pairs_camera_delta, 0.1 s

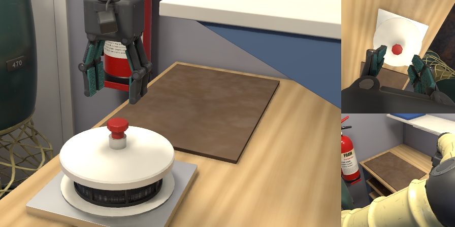R -89 -44 764, -3 90 42, -95 -17 28, 66. Camera 1242, 4 -91 -42

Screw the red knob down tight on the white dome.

position x=+0 y=-29 z=+8 rotation rx=-0.2 ry=-0.2 rz=+0.4
